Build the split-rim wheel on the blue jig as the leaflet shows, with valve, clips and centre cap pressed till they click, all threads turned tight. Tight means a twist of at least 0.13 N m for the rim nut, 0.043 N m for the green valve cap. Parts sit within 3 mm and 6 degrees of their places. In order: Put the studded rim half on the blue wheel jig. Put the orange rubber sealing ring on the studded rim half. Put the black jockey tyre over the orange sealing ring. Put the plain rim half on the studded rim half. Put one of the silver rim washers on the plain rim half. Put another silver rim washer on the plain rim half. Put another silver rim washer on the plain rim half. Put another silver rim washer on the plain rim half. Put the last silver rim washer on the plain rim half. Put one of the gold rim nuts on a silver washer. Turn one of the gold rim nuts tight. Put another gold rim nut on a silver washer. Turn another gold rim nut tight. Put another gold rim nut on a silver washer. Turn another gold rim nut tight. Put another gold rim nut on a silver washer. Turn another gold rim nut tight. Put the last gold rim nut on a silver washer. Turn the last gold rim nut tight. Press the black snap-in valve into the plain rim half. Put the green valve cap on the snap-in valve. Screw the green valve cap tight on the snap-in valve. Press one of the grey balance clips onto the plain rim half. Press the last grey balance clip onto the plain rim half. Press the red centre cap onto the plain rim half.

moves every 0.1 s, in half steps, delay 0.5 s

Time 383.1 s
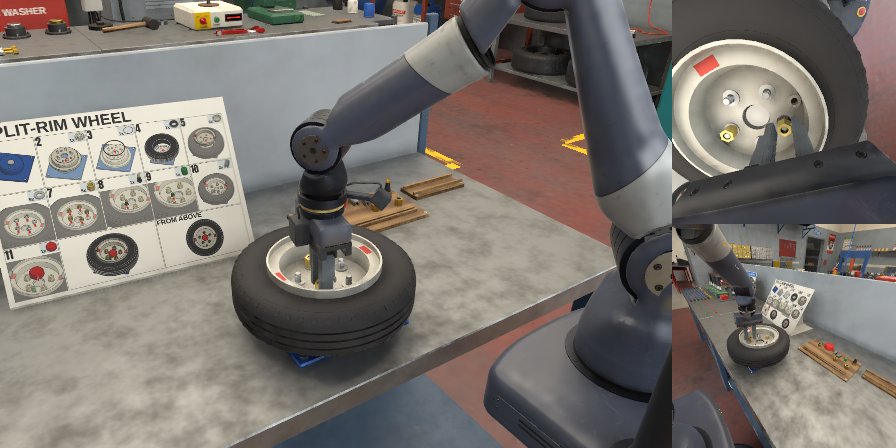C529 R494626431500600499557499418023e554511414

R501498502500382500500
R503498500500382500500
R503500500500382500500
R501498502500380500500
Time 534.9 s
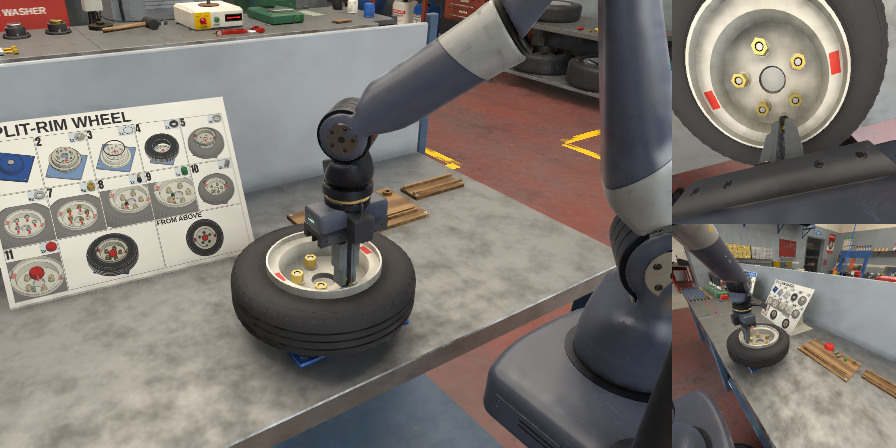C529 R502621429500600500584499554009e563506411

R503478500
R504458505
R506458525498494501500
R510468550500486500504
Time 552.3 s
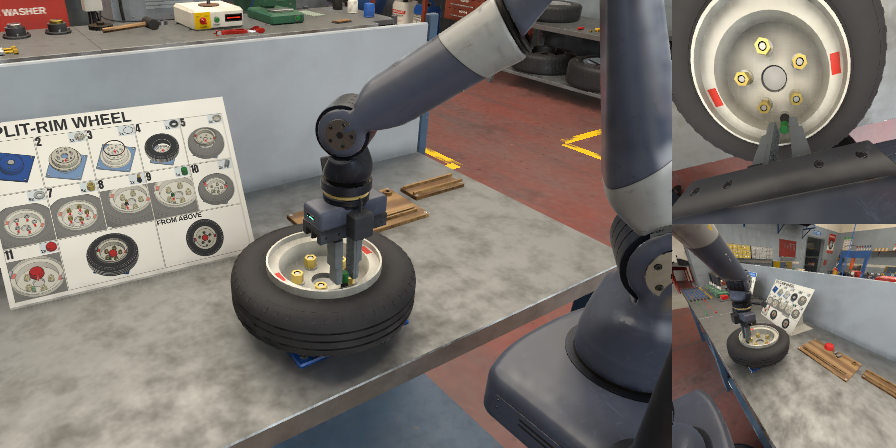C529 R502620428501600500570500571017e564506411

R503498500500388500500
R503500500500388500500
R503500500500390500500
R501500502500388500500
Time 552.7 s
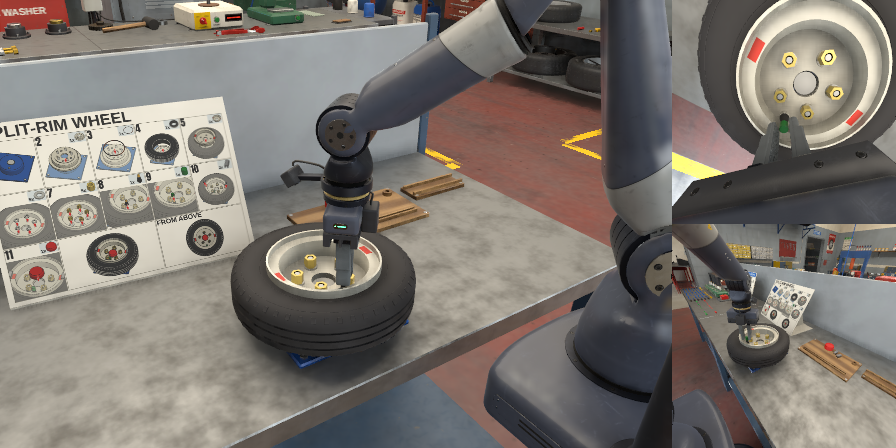C529 R502620428500600500504500600017e564505411

R500498500500388500500
R502498499498388501500
R503498500498388501500
R502498503501388502500
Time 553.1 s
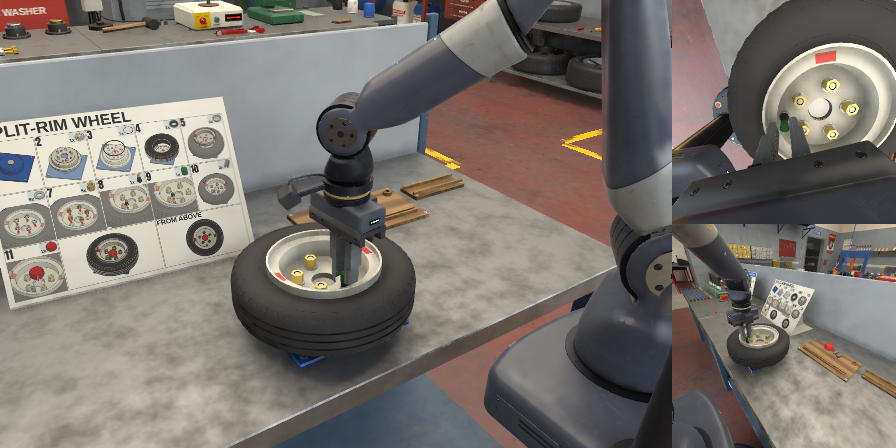C529 R503620428500600500421500562017e564505411

R501496502501388502500
R503498500500388500500
R503498500500396500490
R503500500500434500500
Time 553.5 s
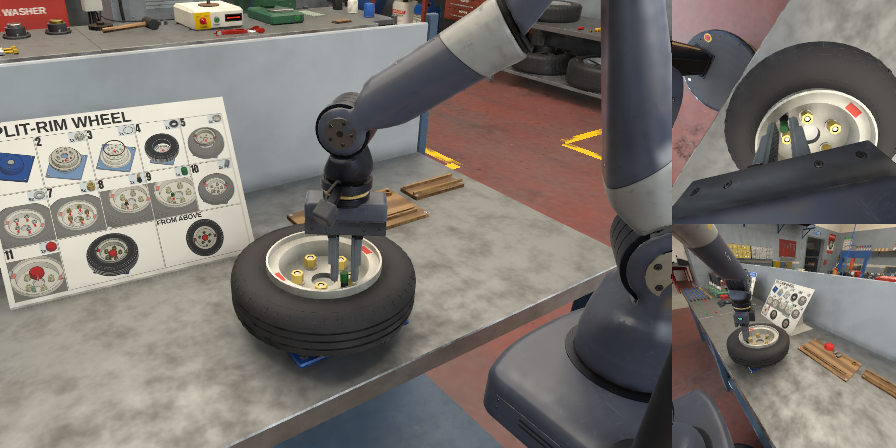C529 R503620428500600499400500492017e564505411

hold
hold
R503500500500500500500
hold
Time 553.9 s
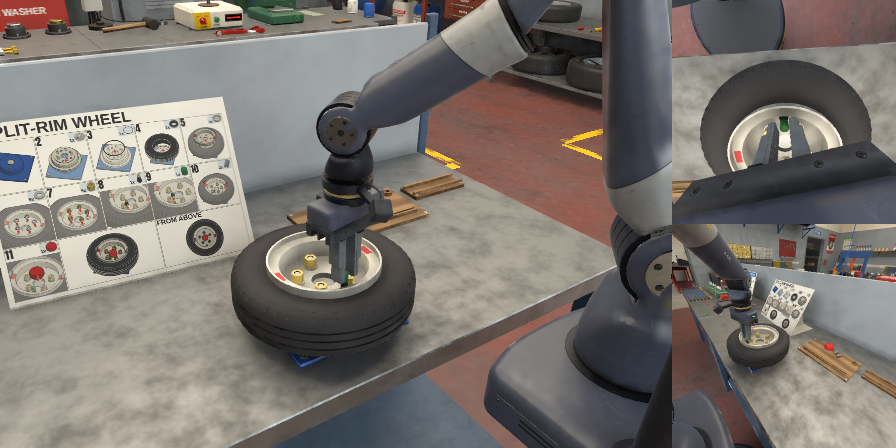C529 R503619428500600500439500421016e564505411

hold
R503500500500546500500
R502500499500594500500
R502500499500612500500
R502500499498612501500
R502500499498612501500
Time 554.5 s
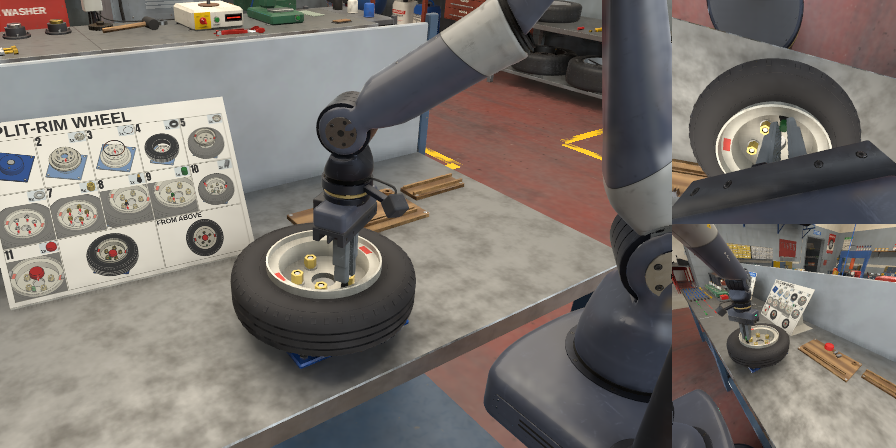C529 R503619429500600500455500411012e564505411

R500500500500610500500
R500500500500610500500
R500500500500612500500
R500500500500612500500
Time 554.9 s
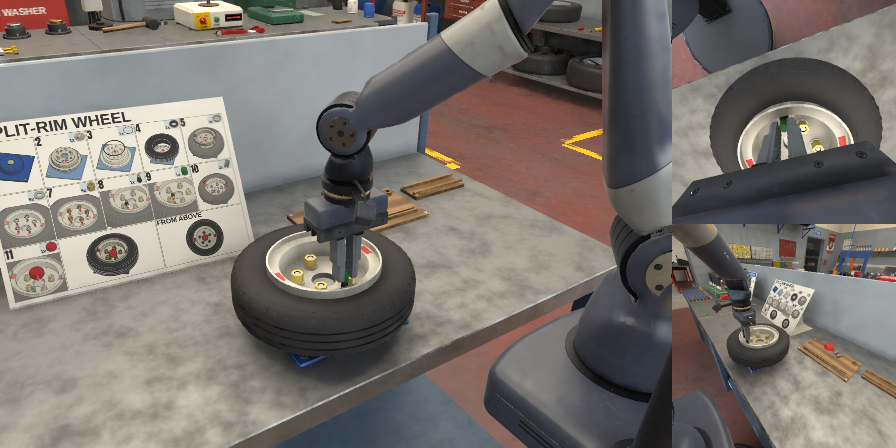C529 R503619428500600500410500457012e564505411

R501500502498612501500
R503500500498612501500
R502500499500612500500
R502500499500612500500
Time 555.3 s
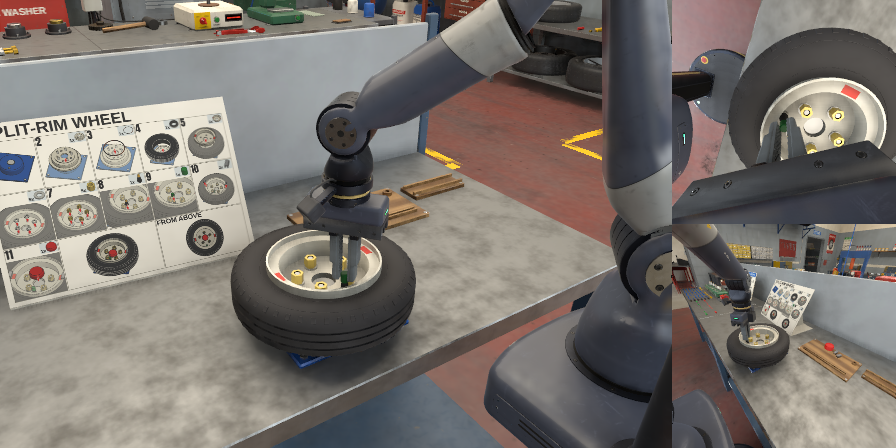C529 R503619428500600500408500539012e564505411

R502500499500612500500
R502500499498612501500
R503498498498610501500
R503498498498612501500
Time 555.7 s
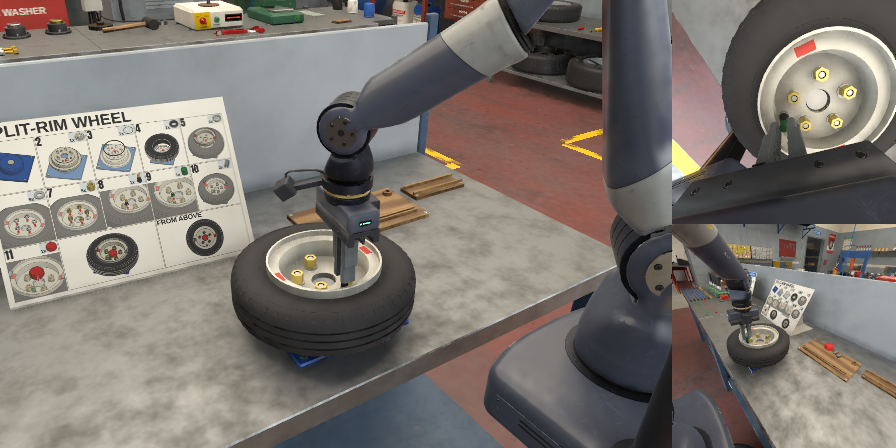C529 R502619428500600500467500594012e564505411

R502498499499612498500
R502498499499612498500
R500498500498610501500
R501498502500610503500
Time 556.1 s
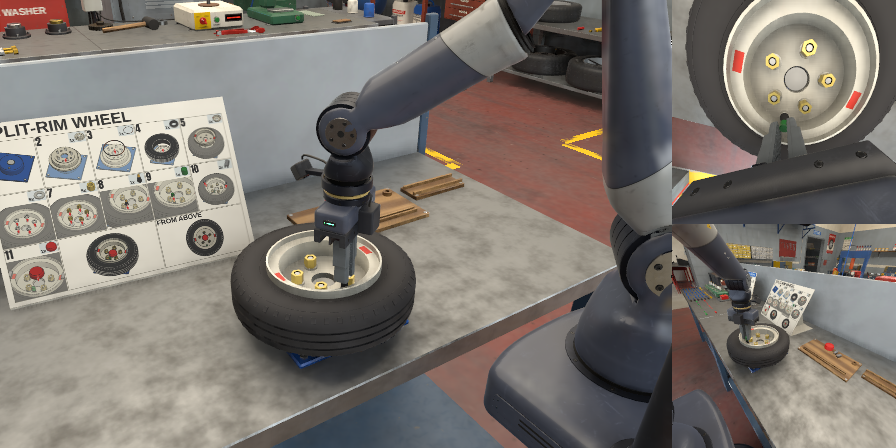C529 R502619428500600501549499587012e564505411

R501500502501612502500
R503500500500612500500
R502500499500612500500
R502500499500610500500
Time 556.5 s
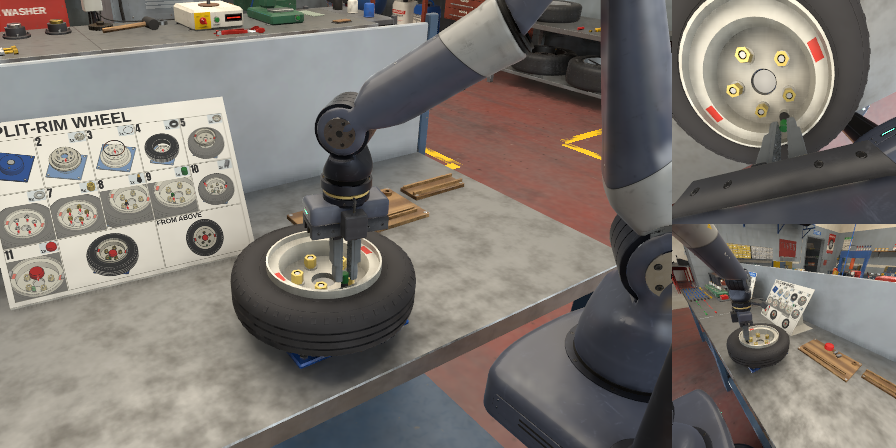C529 R502620428501600500598499521012e564505411

R502500499500612500500
R503500500500612500500
R503500500500604500514
R503500500498564501506
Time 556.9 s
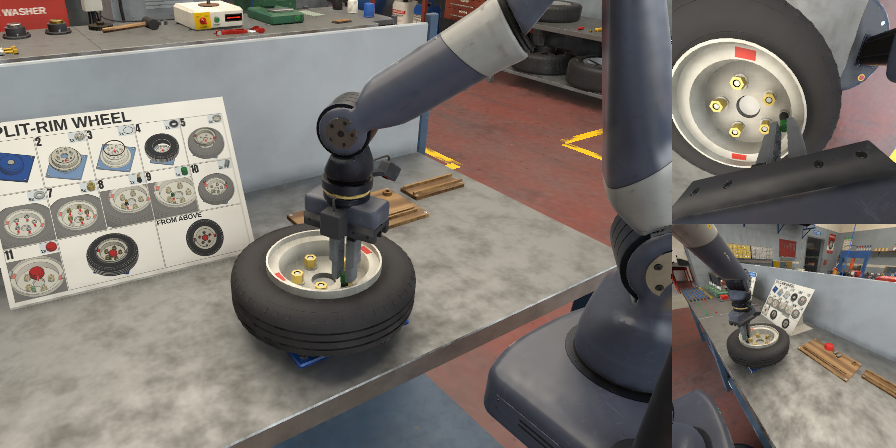C529 R502620429500600500581500442012e564505411

R503500500498522501500
R501498502500504500500
R500498500500492500500
R502498499500452500500
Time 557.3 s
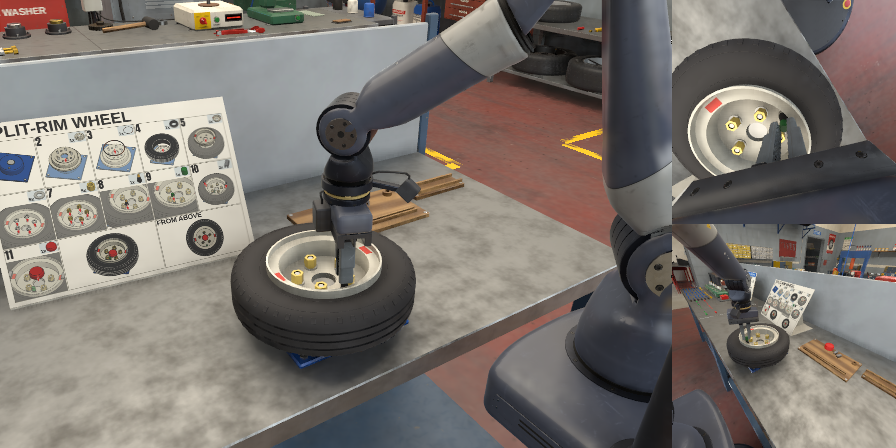C529 R503620428500600500511500401012e564505411

R503498500500412500500
R501498502500394500500
R501500502500390500500
R503500500500388500500
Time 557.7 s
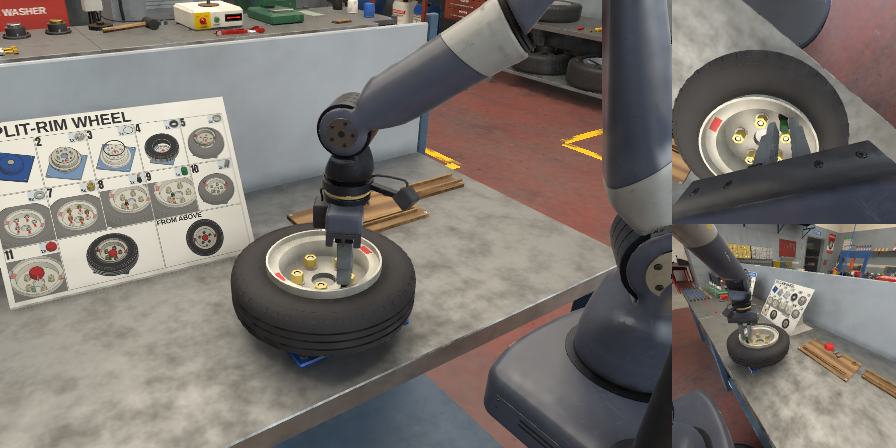C529 R503620428500600500492500400018e564505411

R503498500500388500500
R503498500500388500500
R503500500500388500500
R502500499500388500500
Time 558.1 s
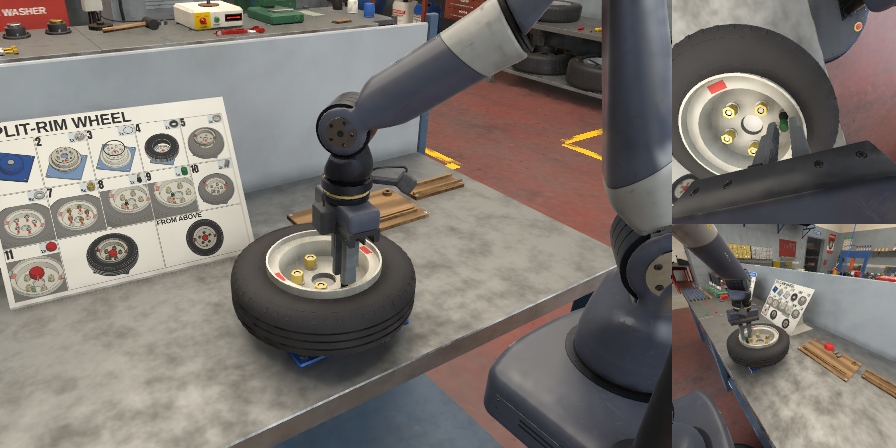C529 R502620429500600500554500416018e564505411

R502500499500390500500
R503498500500388500500
R504498502500388500500
R504498502500388500500
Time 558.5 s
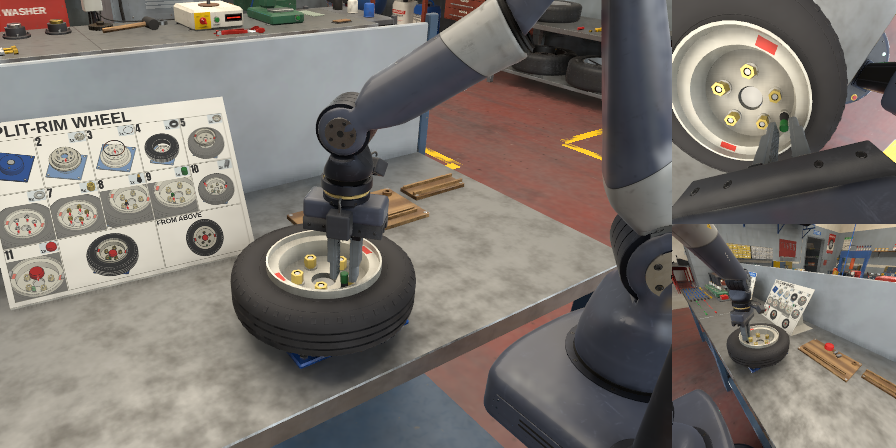C529 R502620429500600500599500485018e564505411

R503500500500388500500
R501500502500390500500
R501498502500390500500
R501498502500388500500
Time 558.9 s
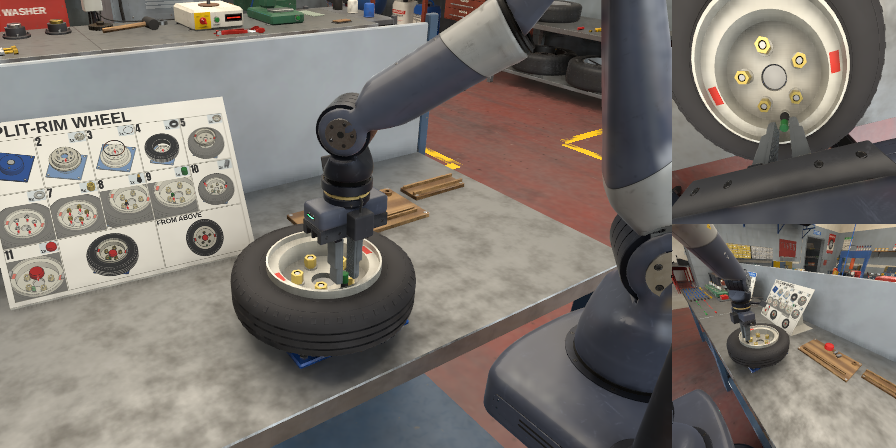C529 R502620428500600500577500564018e564505411

R501498502500388500500
R501498502500390500500
R502498499500388500500
R502498499500388500500
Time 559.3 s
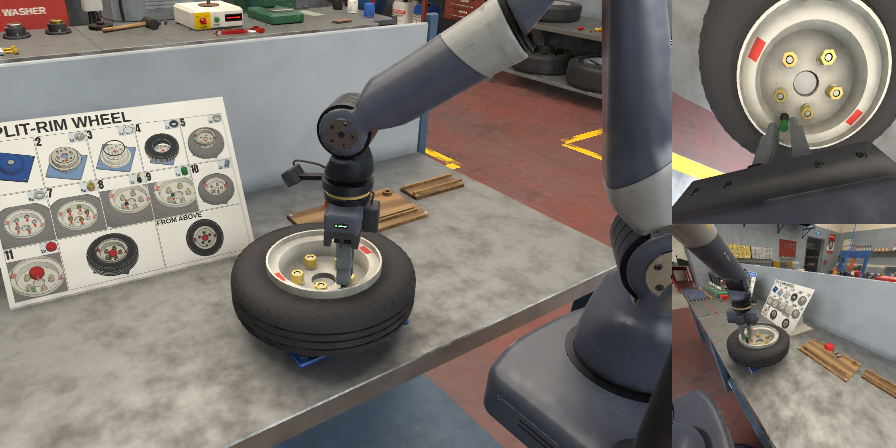C529 R502620428500600500504500600018e564505411

R501498502500390500500
R501500502500388500500
R502500499500388500500
R502500499500388500500
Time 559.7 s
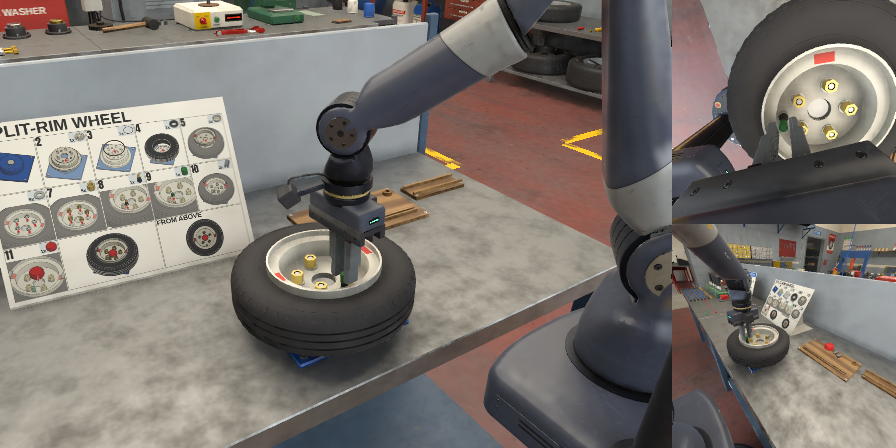C529 R502619428500600500428500569018e564505411

R501498502498388501500
R501498502498388501500
R503500500501396502490
R502500499501436502500
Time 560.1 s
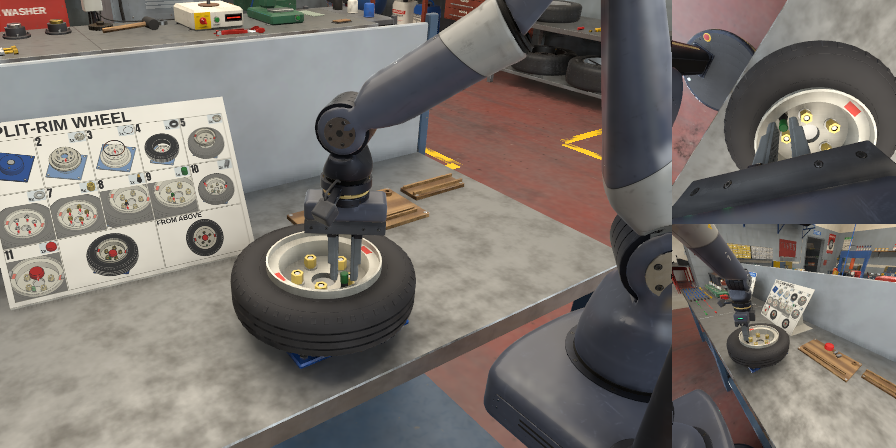C529 R503620428500600500400500492018e564505411

R502498499500476500500
hold
hold
hold
